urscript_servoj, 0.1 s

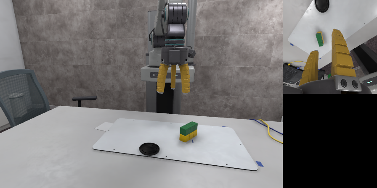R joints -14 47 88 46 40, 527 118 173, 0 0 -100, -43 -90 0, 72. Torso joints 506. Camera 1103 157 313, -93 -25 -26, -25 97 -1
servoj([-0.2465, 0.8166, 1.5337, 0.7954, 0.6941])
rq_move(72)
set_torso([0.506])

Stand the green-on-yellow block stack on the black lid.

servoj([-0.2951, 0.8935, 1.4819, 0.7679, 0.7965])
rq_move(82)
